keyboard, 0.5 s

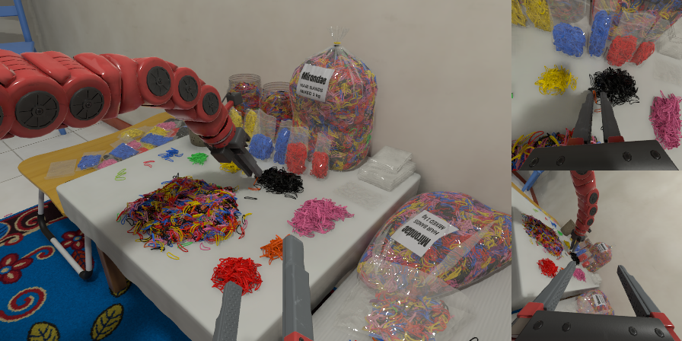R 3 260 245, 7 -7 100, 64 -76 -9, 80. L -10 406 688, 43 82 37, 85 -23 -47, 13. Camera 440, 0 51 86, 100 1 0

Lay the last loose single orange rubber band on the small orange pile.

L> d1 f10 w1
